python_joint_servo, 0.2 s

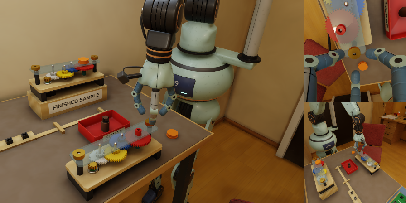R joints -16 31 108 -2 36 161, 449 133 124, -1 0 -100, -80 -59 0, 45, tips 0 -30 146, 27 14 146, -26 16 146. Torso joints 305. Base. Camera 902 434 452, -73 -49 -48, -60 80 10
arm.servo_j([-0.281, 0.533, 1.889, -0.040, 0.630, 2.817])
arm.gripper.move(0.045)
arm.move_thumb(0.000, -0.030, 0.146)
arm.move_index(0.027, 0.014, 0.146)
arm.move_middle(-0.026, 0.016, 0.146)
torso.move(0.305)
base.move(0.000, 0.000, 0.000)

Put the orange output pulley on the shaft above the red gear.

arm.servo_j([-0.304, 0.484, 1.966, -0.050, 0.605, 2.447])
arm.move_index(0.026, 0.015, 0.146)
arm.move_middle(-0.027, 0.016, 0.146)
